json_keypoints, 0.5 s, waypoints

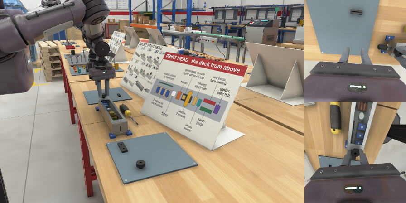R 416 96 979, -1 0 -100, -96 -28 1, 24. L 413 245 987, 0 0 -100, 0 -100 0, 36. Base. Camera 246 -1001 1329, 33 88 -34, 94 -35 0
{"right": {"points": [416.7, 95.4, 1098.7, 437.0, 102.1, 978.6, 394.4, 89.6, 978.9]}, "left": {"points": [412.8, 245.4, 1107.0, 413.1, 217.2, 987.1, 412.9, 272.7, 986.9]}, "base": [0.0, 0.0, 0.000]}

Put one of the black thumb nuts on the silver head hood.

{"right": {"points": [416.6, 96.2, 1098.0, 443.0, 103.8, 978.0, 389.9, 88.2, 978.1]}, "left": {"points": [413.0, 245.3, 1107.1, 413.2, 217.1, 987.2, 413.1, 272.6, 987.0]}}
